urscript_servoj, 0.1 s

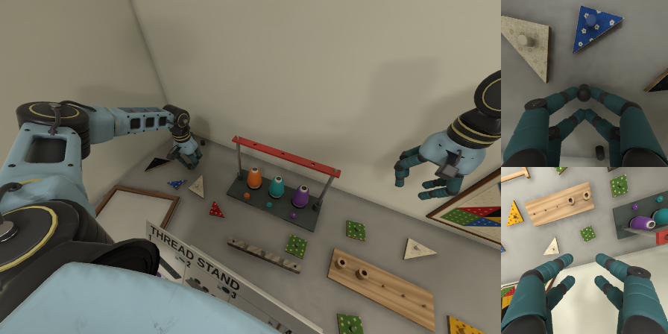R joints 90 38 -77 89 89 -103 -24, 513 -166 275, 0 0 -100, 25 97 0, 30, tips 19 -23 131, 19 23 131, -19 23 131, -19 -22 131. L joints 82 68 -112 72 -83 61 98, 467 495 32, 0 0 -100, -10 100 0, 13, tips 19 14 130, 19 -15 130, -19 -4 130, -19 6 130. Torso joints 736. Base. Head 28 50. Camera 122 38 631, 56 30 -77, 47 -88 0
servoj([1.5628, 0.6586, -1.3389, 1.5619, 1.5602, -1.7969, -0.4193]) # right
rq_move(186) # right
set_thumb([0.019, -0.023, 0.131]) # right
set_index([0.019, 0.023, 0.131]) # right
set_middle([-0.019, 0.023, 0.131]) # right
set_ring([-0.019, -0.022, 0.131]) # right
servoj([1.4328, 1.1830, -1.9525, 1.2508, -1.4497, 1.0691, 1.7149]) # left
rq_move(226) # left
set_thumb([0.019, 0.014, 0.130]) # left
set_index([0.019, -0.015, 0.130]) # left
set_middle([-0.019, -0.004, 0.130]) # left
set_ring([-0.019, 0.006, 0.130]) # left
set_torso([0.736])
set_base([0.000, 0.000, 0.0000])
set_head([0.4918, 0.8762])

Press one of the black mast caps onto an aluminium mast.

set_ring([-0.019, -0.021, 0.130]) # right
servoj([1.4677, 1.2079, -1.9425, 1.2813, -1.4631, 1.1117, 1.7237]) # left
rq_move(255) # left
set_thumb([0.019, -0.001, 0.123]) # left
set_index([0.019, 0.010, 0.118]) # left
set_middle([-0.019, 0.019, 0.115]) # left
set_ring([-0.019, -0.017, 0.116]) # left
set_base([0.000, 0.000, -0.0004])
set_head([0.4889, 0.8765])
